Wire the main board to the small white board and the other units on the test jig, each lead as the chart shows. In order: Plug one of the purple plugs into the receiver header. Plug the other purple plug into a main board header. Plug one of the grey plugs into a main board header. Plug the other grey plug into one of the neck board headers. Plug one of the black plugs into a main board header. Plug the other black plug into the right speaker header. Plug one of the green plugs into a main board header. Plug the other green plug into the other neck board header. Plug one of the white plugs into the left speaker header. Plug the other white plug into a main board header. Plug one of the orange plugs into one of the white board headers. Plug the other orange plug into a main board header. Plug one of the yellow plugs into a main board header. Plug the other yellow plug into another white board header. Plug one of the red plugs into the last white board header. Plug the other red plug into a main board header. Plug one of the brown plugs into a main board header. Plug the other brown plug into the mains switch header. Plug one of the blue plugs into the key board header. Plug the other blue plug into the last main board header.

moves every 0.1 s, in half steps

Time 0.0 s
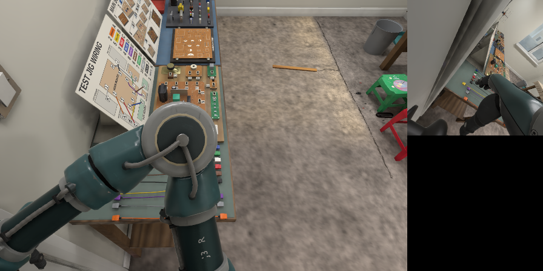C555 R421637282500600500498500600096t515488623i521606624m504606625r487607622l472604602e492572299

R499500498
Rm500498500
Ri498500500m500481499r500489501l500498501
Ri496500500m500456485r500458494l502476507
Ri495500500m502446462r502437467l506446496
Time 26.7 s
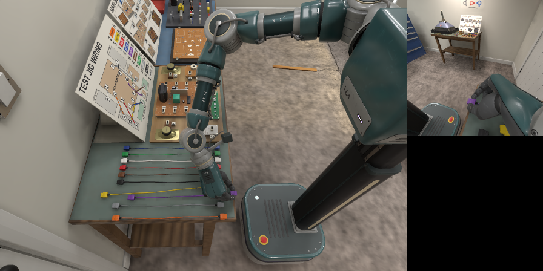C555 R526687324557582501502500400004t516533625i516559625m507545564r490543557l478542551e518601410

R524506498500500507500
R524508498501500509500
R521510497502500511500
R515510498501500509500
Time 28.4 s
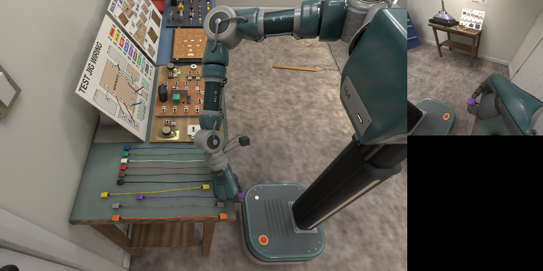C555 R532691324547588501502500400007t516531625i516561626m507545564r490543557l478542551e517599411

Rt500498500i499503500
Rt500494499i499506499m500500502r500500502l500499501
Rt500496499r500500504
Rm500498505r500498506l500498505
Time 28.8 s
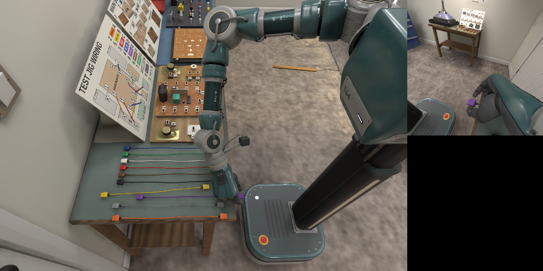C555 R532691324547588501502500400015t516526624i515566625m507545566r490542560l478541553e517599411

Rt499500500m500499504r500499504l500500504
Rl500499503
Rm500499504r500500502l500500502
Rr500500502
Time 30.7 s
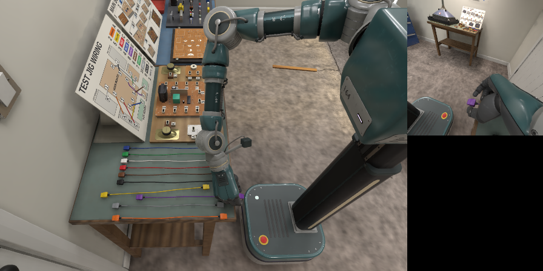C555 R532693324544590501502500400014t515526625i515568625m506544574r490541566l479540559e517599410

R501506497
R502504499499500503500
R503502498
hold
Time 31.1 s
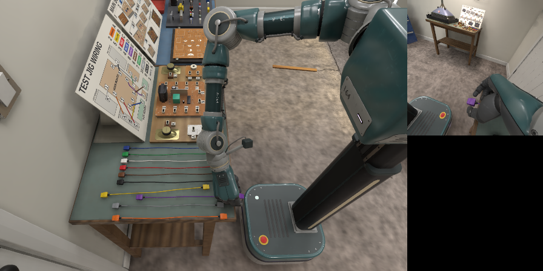C555 R532694324542591500501500400014t515526625i515568625m506544574r490541566l479540559e517599410

hold
Rt500504500i500498501
Rt500506500i500496501
Ri500495500
Rt500505500i501492500
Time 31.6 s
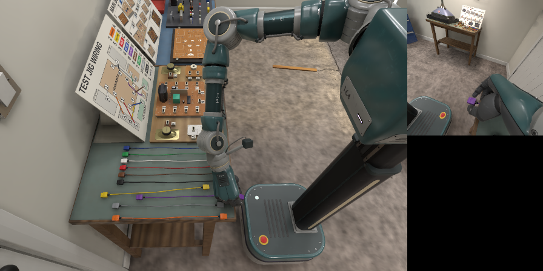C555 R532694324542591500501500400008t515531625i515565626m506544574r490541566l479540559e517599410

Rt500505500i501493500
Rt500505500i501493500
Rt501507498i501493498
Rt502517494i503483493m500500497r500500497l500500498
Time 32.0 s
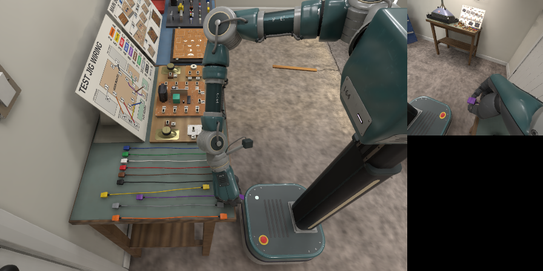C555 R532694324542591500502500400004t515533625i516560627m506544574r490541566l479540559e517599410

R502500499t503527488i505474487
Rt503528487i505473486m500500497r500500497l501500497
Rt503529487i505472487m500500497r500500497
Rt504529488m500500497l501501498
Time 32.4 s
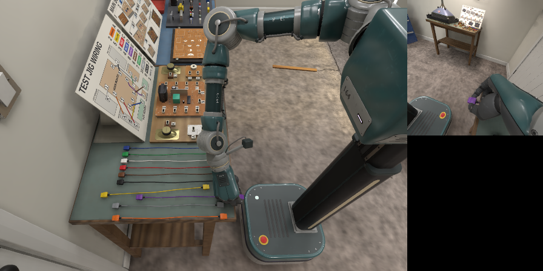C555 R532694324542591500502500400002t515535624i516559625m506544571r490541562l479540556e517599410

Rt504528488m500500497r500500497l500500498
Rm500500497l500500498
Rm500500497r500501497l500500498
hold
Rt505528488m500500497r500501497l500501498
hold
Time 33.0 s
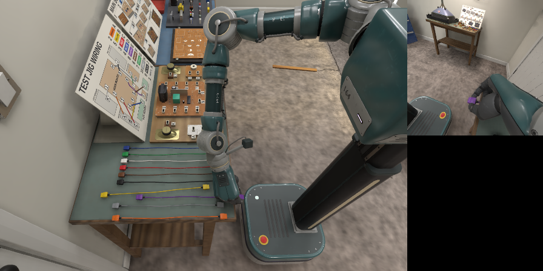C555 R532694324542591500501500400002t514535624i516559626m506544565r490541558l479540553e517599410

hold
Rm500501498r500501499l500501499
hold
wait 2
R502494499
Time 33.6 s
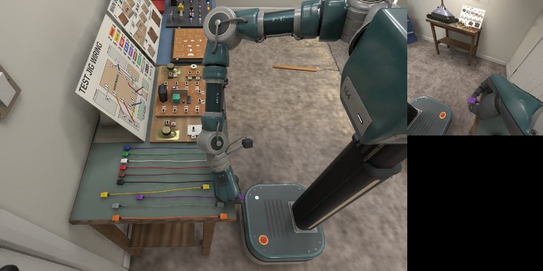C555 R532694324542591500502500400003t515535624i516559626m506545562r490542556l478542551e517599410

R499486498
R495480499501500502500
R493474500500500504500
R490468499
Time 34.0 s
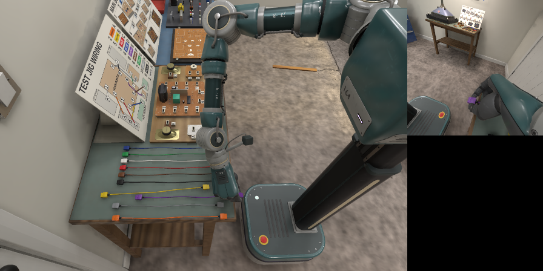C555 R531689324540591500501500400003t515535624i516559626m506545562r490542556l478542551e516595410

R487462498499500503500
R486452496500500504500t506528488r499501499
R484444496501500506500
R482438497501500506500
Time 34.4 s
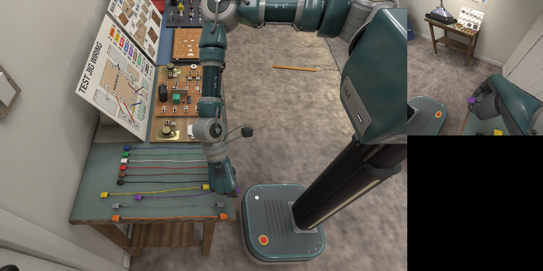C555 R527678323537593500502500400003t516535624i516559626m506545562r490543556l478542551e515586411

R481434499500500504500
R478432499500500504500
R478434499501500506500
R480432498500498507500
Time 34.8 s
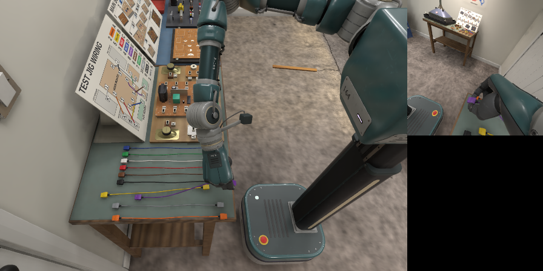C555 R522664324533594501502500400003t516535624i516559626m506545562r489543556l478542551e515573413

R481432499500498507500
R484430500501500506500e510456517
R487430501501500506500
R489430502500500507500
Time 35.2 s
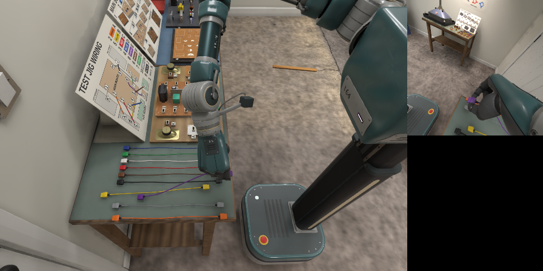C555 R518648324528596501502500400003t516535624i516559626m506545562r489543556l478542551e517563416

R488430503500500507500
R489428502501500506500
R488428500501500506500
R488430500500500507500
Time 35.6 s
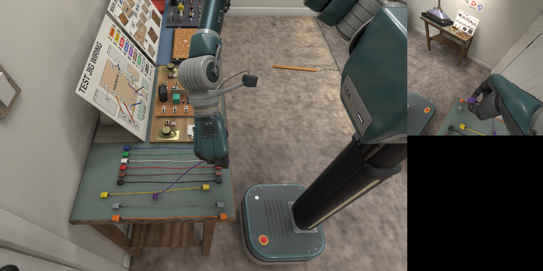C555 R514633325523597501502500400003t516534624i516559626m506545562r489543556l478542551e521552419

R489432502500500507500
R492434507501500506500
R493438511501500506500
R493444516500500507500
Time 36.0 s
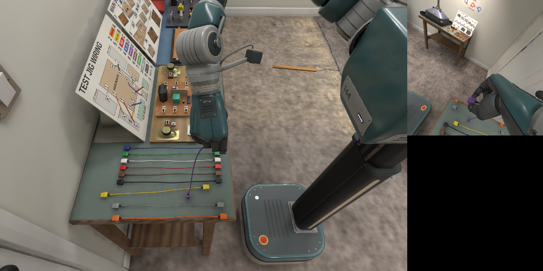C555 R512619327517598501502500400003t516534624i516559626m506545562r489543556l478542551e525544422

R496452521500500507500
R500462528500500504500
R504468535500500504500
R504474544500500504500
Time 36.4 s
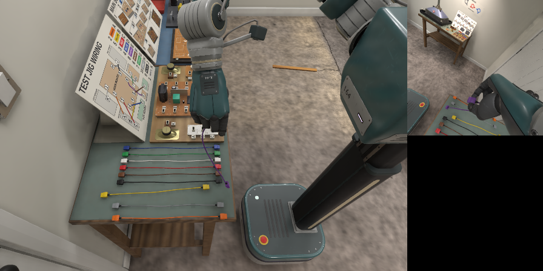C555 R511610334513599500501500400003t516534624i516559626m506545562r489543556l478542551e531540429

R507480552500500504500
R508488558500500504500
R511494563502498503500
R513498566502498503500
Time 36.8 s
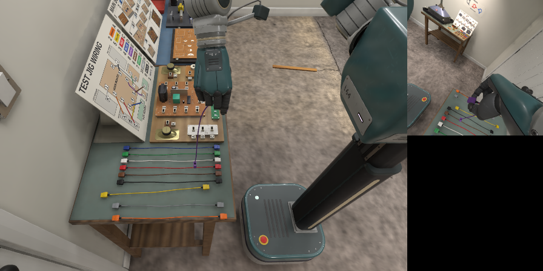C555 R513608348510600500502500400003t516534624i516559626m506545562r489543556l478542551e540541441

R514500568500500504500
R513498571500500504500
R512496569502500503500
R514498568502500503500
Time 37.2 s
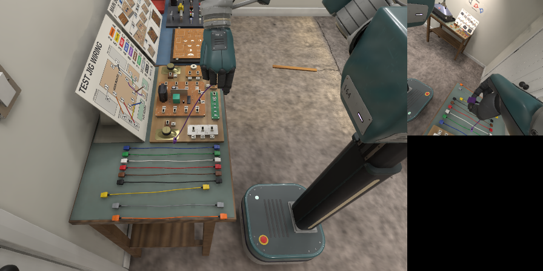C555 R515608364507600500502500400003t516534624i516559626m506545562r489543556l478542551e552546453

R514498568500500504500
R514498568
R514498568502500503500
R513500566502500503500
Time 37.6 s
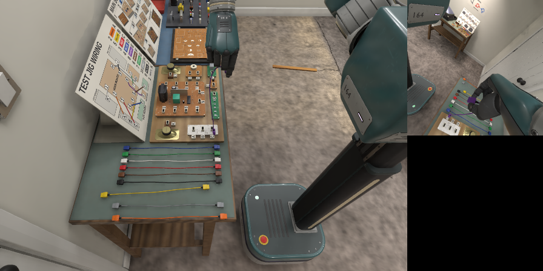C555 R518608380504600500502500400003t516534624i516559626m506545562r489543556l478542551e565555463

R512500565500500504500e557554531
R515500565500500504500
R517502566502500503500
R519502565502500503500
